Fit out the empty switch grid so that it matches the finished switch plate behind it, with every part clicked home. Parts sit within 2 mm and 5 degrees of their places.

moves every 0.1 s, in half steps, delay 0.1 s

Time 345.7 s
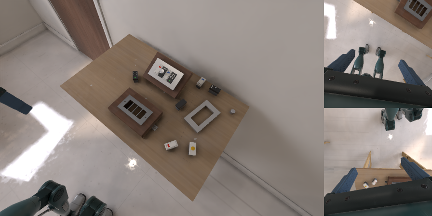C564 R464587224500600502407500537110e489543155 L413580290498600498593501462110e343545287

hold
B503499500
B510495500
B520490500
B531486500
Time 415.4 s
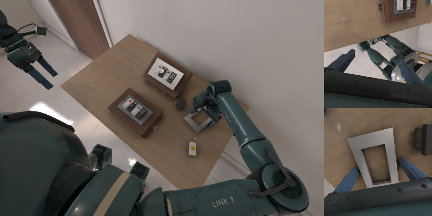C564 R552661317501600501433500575104e561587246 L403619332535588467541454422110e315580320

R500500500500500500460
R500500500500500500460
R500500500500500500460
R500500500500500500460
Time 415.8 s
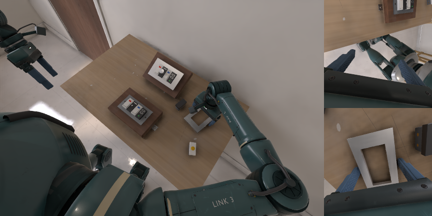C564 R552661317501600501433500575088e561587246 L403619332535588467541454422110e315580320

R500500500500500500490
R500500500500500500490
R500500500500500500490
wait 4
R500480500
R497458501
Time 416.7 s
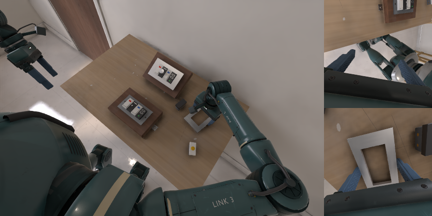C564 R552661317501600501433500574088e562587246 L403619332535588467541454422110e315580320

R493438503
R486430501500504500500
R467436501500516500500
R445448502500528500500
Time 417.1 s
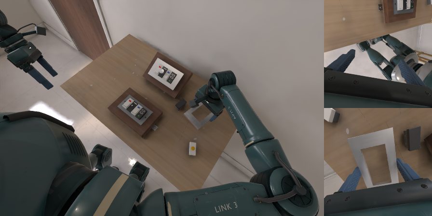C564 R549646317501600501437500578088e562583245 L403619332535588467541454422110e315580320

R435454503498534499500
R435460503499536502500
R431476502499538502500
R425492501500538500500
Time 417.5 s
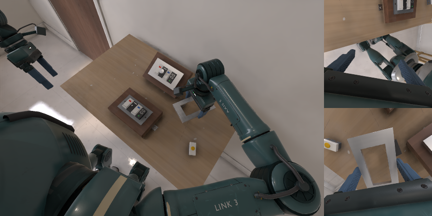C564 R534638318501600501460500592088e561581249 L403619332535588467541454422110e315580320

R422498502500538500500e493492535
R422500502500540500500e490492536
R423500503500540500500
R423500503499540502500
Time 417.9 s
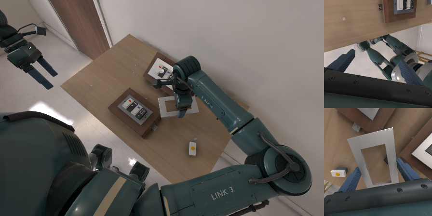C564 R519638318502600500485500599088e560580255 L403619332535588467541454422110e315580320

R423500503499538502500
R422500502500538500500
R423500500502540501500
R423500500502540501500
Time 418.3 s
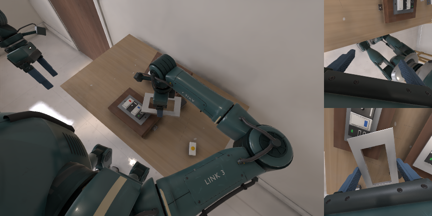C564 R500638319502600499517500599088e555581267 L403619332535588467541454422110e315580320

R422500502500540500500
R422500502500538500500
R419500502500538500500
R426500502499536502500
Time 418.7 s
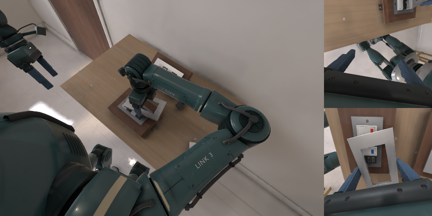C564 R483638319502600499544500590088e547581280 L403619332535588467541454422110e315580320

R450510502499528502500
R476522502502516501500
R490526501502510501500
R493524500500508500500
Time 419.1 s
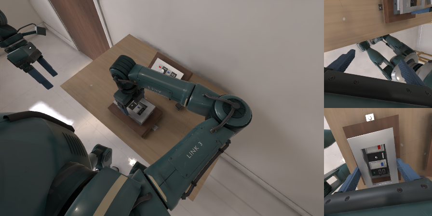C564 R476641320501600499556500583088e543583284 L403619332535588467541454422110e315580320

R495516501
R497506501500502500500
hold
hold
hold
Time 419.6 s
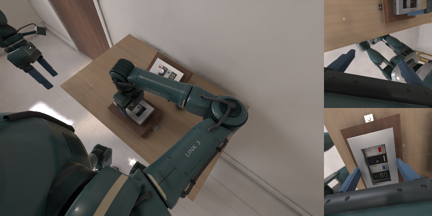C564 R475644320501600499559500581088e542585285 L403619332535588467541454422110e315580320

hold
R502504501
R502510501
R500510500
R500508500
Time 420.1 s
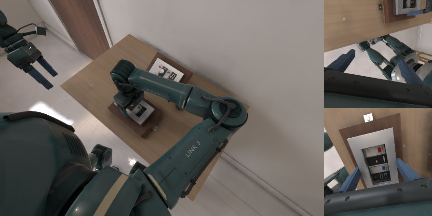C564 R475645320501600499559500581088e542586285 L403619332535588467541454422110e315580320

R500508500
R501506498
R501504498
Re499490502
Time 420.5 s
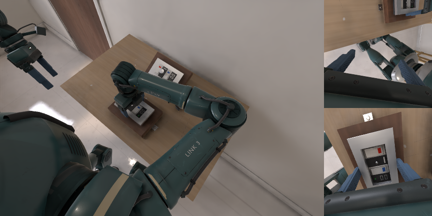C564 R475647320501600499559500581088e542587285 L403619332535588467541454422110e315580320

hold
hold
hold
R499500502
R499502502
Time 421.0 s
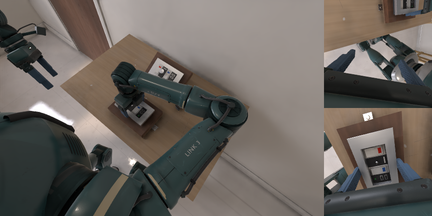C564 R476647320501600499559500581088e542585285 L403619332535588467541454422110e315580320

R500504500
R500504500
R500504500
R500504500
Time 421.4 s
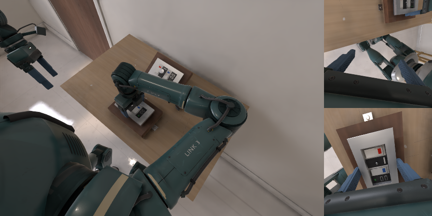C564 R475648320501600499559500581088e542586285 L403619332535588467541454422110e315580320

hold
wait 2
R500502500
R500504500
R500506500
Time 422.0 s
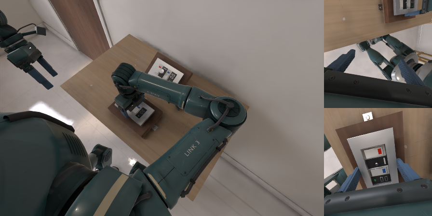C564 R475648320501600499559500581088e542586285 L403619332535588467541454422110e315580320

R500506500
R500506500
R500506500
R500506500
